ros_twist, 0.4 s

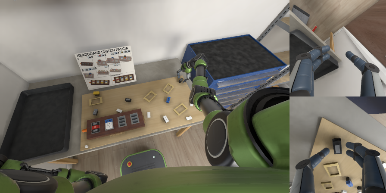R 652 -485 53, -9 10 -99, -84 -54 2, 41, tips 0 -30 145, 12 29 147, -12 29 147. L 158 568 203, 2 25 -97, -75 64 15, 40, tips 0 29 146, 12 -28 147, -12 -28 147. Base. Head -14 59. Camera 99 -17 833, 50 -12 -86, -24 -97 0

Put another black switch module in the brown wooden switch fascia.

right_twist: {linear: {x: -0.001, y: 0.002, z: -0.017}, angular: {x: 0.00, y: 0.00, z: 0.00}}
right_gripper: {position: 0.042}
right_thumb: {thumb_x: 0.000, thumb_y: 0.000, thumb_z: 0.000}
right_index: {index_x: 0.000, index_y: 0.000, index_z: 0.000}
right_middle: {middle_x: 0.000, middle_y: 0.000, middle_z: 0.000}
left_twist: {linear: {x: 0.000, y: 0.000, z: 0.000}, angular: {x: 0.00, y: 0.00, z: 0.00}}
left_gripper: {position: 0.040}
left_thumb: {thumb_x: 0.000, thumb_y: 0.000, thumb_z: 0.000}
left_index: {index_x: 0.000, index_y: 0.000, index_z: 0.000}
left_middle: {middle_x: 0.000, middle_y: 0.000, middle_z: 0.000}
cmd_vel: {linear: {x: 0.000, y: 0.000}, angular: {z: 0.000}}
head: {pan: 0.00, tilt: 0.00}
